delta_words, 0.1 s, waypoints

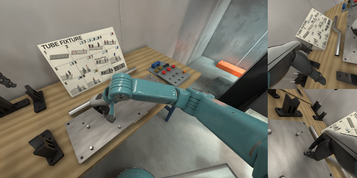R -141 422 232, 0 100 0, -94 0 35, 1, tips 16 34 124, 17 56 125, 7 45 63. L -407 238 175, 0 100 0, 0 0 -100, 96, tips 15 12 123, 21 -106 124, 4 -106 125. Base. Camera 1337, 0 75 67, 100 0 0

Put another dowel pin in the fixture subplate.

R down 2 away 1 tipaway 0 close 1t502510497i502490496m500500500 L right 0 B500500500
